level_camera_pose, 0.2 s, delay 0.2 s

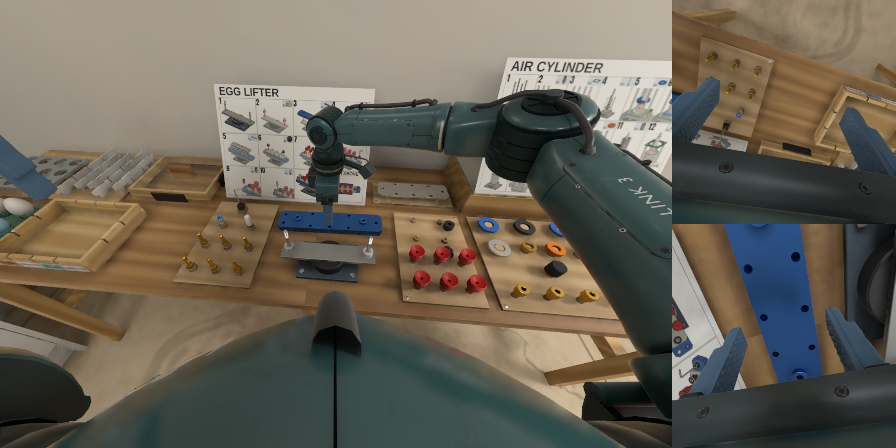R -15 402 404, 0 100 -1, -6 -1 -100, 73. L -377 152 186, 0 100 0, -100 0 0, 110. Base. Head 0 49. Camera 456, 0 75 66, 100 0 0
R496601351500600499494499400073 L406538296500600500400500500110 B500500500 E500500

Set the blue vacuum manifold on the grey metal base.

R496606351500600499493499400073
